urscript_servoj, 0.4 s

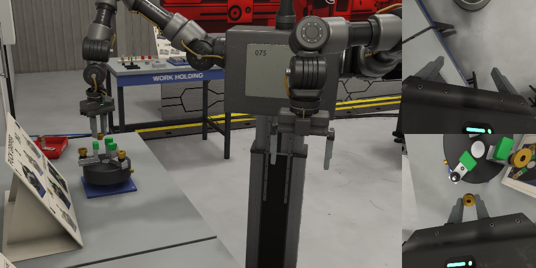R joints -2 130 -55 127 -25 7 -132, 209 -595 153, 0 -1 -100, 89 -46 0, 27. L joints 111 11 -100 90 -84 20 169, 534 87 256, 0 0 -100, 0 100 0, 110. Torso joints 796. Base. Camera 1514 97 651, -92 -23 -33, -25 97 1
servoj([-0.0264, 2.2637, -0.9569, 2.2194, -0.4412, 0.1150, -2.3075]) # right
rq_move(193) # right
servoj([1.9334, 0.1860, -1.7512, 1.5705, -1.4613, 0.3567, 2.9423]) # left
rq_move(0) # left
set_torso([0.796])
set_base([0.000, 0.000, 0.0000])

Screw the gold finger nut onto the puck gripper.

servoj([0.0106, 2.3276, -0.8589, 2.3716, -0.5059, 0.0900, -2.6607]) # right
rq_move(254) # right
servoj([1.9337, 0.1821, -1.7511, 1.5685, -1.4617, 0.3567, 2.9440]) # left
set_base([0.000, 0.000, -0.0001])
